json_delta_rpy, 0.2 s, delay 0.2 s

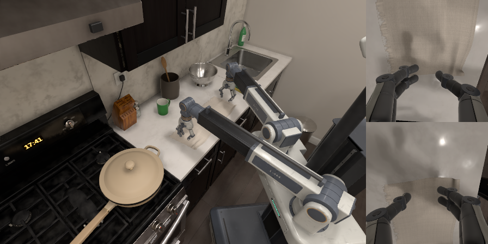R 143 -710 51, -2 2 -100, -70 71 3, 52, tips 0 -41 146, 12 28 147, -12 29 147. L 490 -363 49, 1 -2 -100, -71 70 -2, 33, tips 0 25 145, 12 -24 147, -12 -25 146. Camera 610 447 952, -9 -71 -69, -99 11 2

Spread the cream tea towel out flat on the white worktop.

{"right": {"grip": 0.30, "thumb": {"thumb_x": 0.0, "thumb_y": 1.5, "thumb_z": -1.9}, "index": {"index_x": 0.0, "index_y": -4.9, "index_z": -1.5}, "middle": {"middle_x": 0.0, "middle_y": -5.1, "middle_z": -2.0}}}
